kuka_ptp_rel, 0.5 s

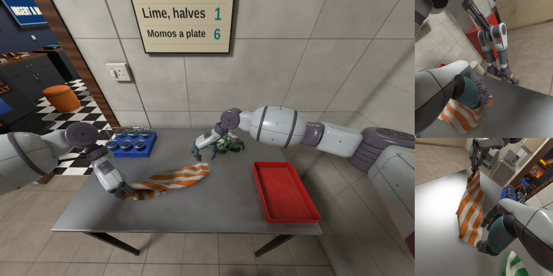R joints 89 38 -87 102 96 -54 -36, 618 10 946, 0 -1 -100, -4 100 -1, 40, tips 21 28 153, 30 88 154, 5 88 155. L joints 61 77 -56 120 113 -84 -91, 418 332 974, 1 0 -100, 62 79 1, 0, tips 19 -46 154, 30 -62 155, 5 -60 154. Torso joints 522. Base. Head 0 43. Camera 167 0 1502, 73 0 -68, 0 -100 0

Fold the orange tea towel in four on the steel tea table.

R: PTP_REL {A1 -0.21, A2 -2.08, A3 -0.74, A4 -1.12, A5 -0.85, A6 1.04, A7 0.08}
L: PTP_REL {A1 0.10, A2 0.07, A3 0.10, A4 0.04, A5 0.08, A6 -0.04, A7 0.00}
